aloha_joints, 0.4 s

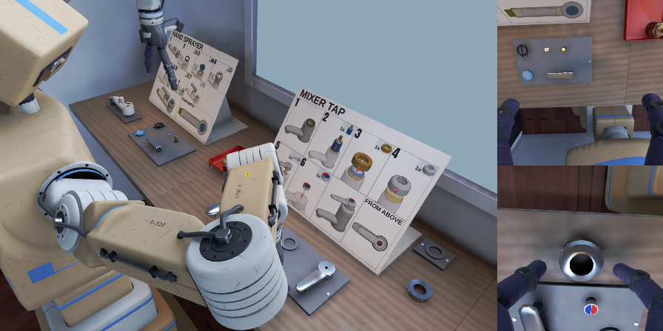R joints 153 69 -143 132 -81 16 55, 274 -421 38, 0 0 -100, 0 100 0, 71, tips 0 -44 146, 0 43 146. L joints 154 1 -126 75 -84 66 -123, 382 147 271, 0 0 -100, 0 -100 0, 126, tips 0 75 146, 0 -74 147. Torso joints 381. Base. Camera -17 -727 677, 50 61 -62, 77 -64 0
[2.693, 0.016, -2.197, 1.314, -1.458, 1.150, -2.144, 1.00, 0.000, 0.075, 0.146, 0.000, -0.074, 0.147, 2.672, 1.207, -2.498, 2.304, -1.420, 0.279, 0.957, 0.56, 0.000, -0.044, 0.146, 0.000, 0.043, 0.146, 0.381, 0.000, 0.000, 0.000]

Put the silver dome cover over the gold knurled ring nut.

[2.694, 0.016, -2.199, 1.313, -1.459, 1.152, -2.146, 1.00, 0.000, 0.075, 0.146, 0.000, -0.074, 0.147, 2.569, 1.233, -2.455, 2.307, -1.405, 0.209, 0.963, 0.56, 0.000, -0.044, 0.146, 0.000, 0.044, 0.146, 0.380, 0.000, 0.000, 0.000]
